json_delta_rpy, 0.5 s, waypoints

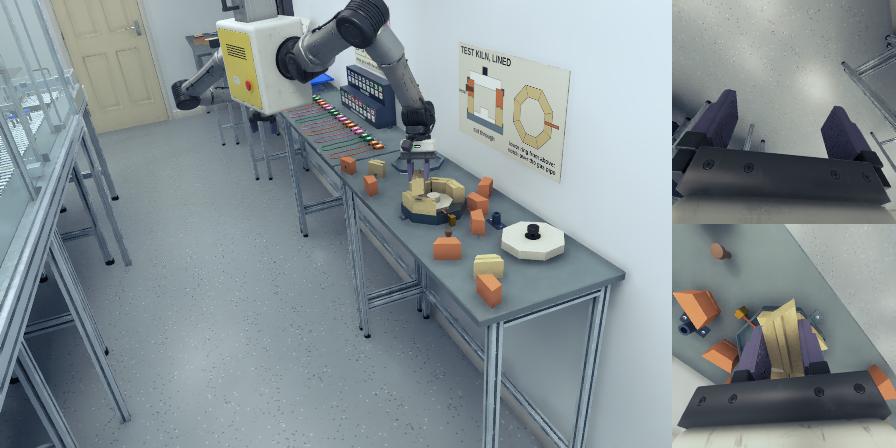R 152 -598 1003, -21 -20 -96, -69 73 0, 31. L 170 522 882, 0 0 -100, 50 -87 0, 94. Base. Camera -732 -1691 1636, 42 77 -48, 84 -53 -12

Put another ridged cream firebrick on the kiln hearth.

{"right": {"position": {"x": 38.1, "y": 97.4, "z": -13.0}, "rotation": {"roll": -0.6, "pitch": 0.6, "yaw": -11.9}, "grip": 0.23}, "left": {"position": {"x": -0.1, "y": 0.2, "z": 0.1}}, "base": {"forward": 0.1, "left": -0.1, "turn_left": 0.0}}
